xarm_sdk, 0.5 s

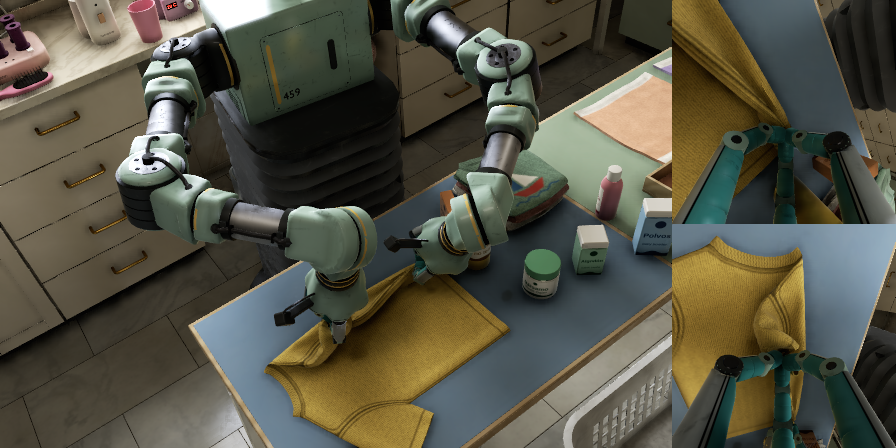R 540 -178 890, -25 -4 -97, -91 35 22, 0, tips 0 -10 143, 4 4 141, -7 2 141. L 483 15 854, -54 -8 -84, -83 -13 54, 0, tips 0 7 142, 7 -1 142, -7 -2 141. Base. Camera 1143 -354 1704, -68 23 -70, 43 89 -12
right.set_servo_cartesian([539.9, -177.6, 889.8, 166.9, -7.1, -109.2])
right.set_gripper_position(0)
right.move_thumb(0.0, -10.1, 143.4)
right.move_index(3.7, 3.5, 140.8)
right.move_middle(-6.9, 1.6, 141.1)
left.set_servo_cartesian([483.3, 14.9, 854.3, 147.0, 0.1, -81.3])
left.set_gripper_position(0)
left.move_thumb(0.0, 7.4, 142.3)
left.move_index(7.2, -0.9, 141.5)
left.move_middle(-6.9, -1.6, 141.2)
base.move(0.0, 0.0, 0.0)

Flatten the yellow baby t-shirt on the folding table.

right.set_servo_cartesian([541.8, -177.6, 887.8, 167.1, -7.1, -109.2])
right.set_gripper_position(178)
right.move_thumb(0.0, -26.4, 146.5)
right.move_index(22.8, 12.7, 146.9)
right.move_middle(-22.1, 12.8, 146.3)
left.set_servo_cartesian([483.5, 15.1, 854.0, 147.0, 0.1, -81.3])
left.set_gripper_position(175)
left.move_thumb(0.0, 25.7, 146.4)
left.move_index(22.5, -12.8, 146.7)
left.move_middle(-22.1, -12.5, 146.4)
